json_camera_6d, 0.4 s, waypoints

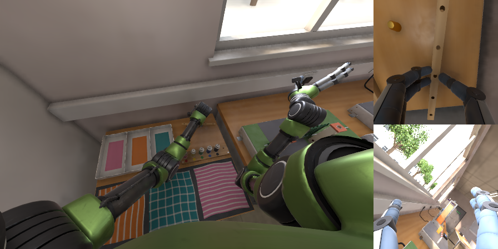R 550 -205 512, 69 -72 6, 21 13 -97, 126, tips 0 -75 146, 12 74 147, -12 74 147. L 87 -9 900, 0 57 82, 0 -82 57, 11, tips 0 13 144, 12 -15 145, -12 -15 145. Base. Head -10 55. Camera 791, 0 -57 -82
{"right": {"position": [0.550, -0.205, 0.512], "rotation": [-0.688, -0.684, -0.243, 0.215, 0.128, -0.968], "gripper": 0.126, "thumb": [0.000, -0.075, 0.146], "index": [0.012, 0.074, 0.147], "middle": [-0.012, 0.074, 0.147]}, "left": {"position": [0.087, -0.009, 0.900], "rotation": [-1.000, 0.000, 0.001, 0.001, -0.824, 0.566], "gripper": 0.011, "thumb": [0.000, 0.013, 0.144], "index": [0.012, -0.015, 0.145], "middle": [-0.012, -0.015, 0.145]}, "base": [0.000, 0.000, 0.000], "head": [-0.174, 0.961]}

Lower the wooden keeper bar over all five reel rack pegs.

{"right": {"position": [0.550, -0.205, 0.512], "rotation": [-0.688, -0.684, -0.243, 0.215, 0.128, -0.968], "gripper": 0.126, "thumb": [0.000, -0.075, 0.146], "index": [0.012, 0.074, 0.147], "middle": [-0.012, 0.074, 0.147]}, "left": {"position": [0.091, 0.068, 0.752], "rotation": [-0.981, 0.159, -0.112, -0.195, -0.805, 0.561], "gripper": 0.000, "thumb": [0.000, 0.006, 0.141], "index": [0.012, -0.008, 0.143], "middle": [-0.012, -0.009, 0.143]}, "base": [0.000, 0.000, 0.000], "head": [-0.174, 0.961]}
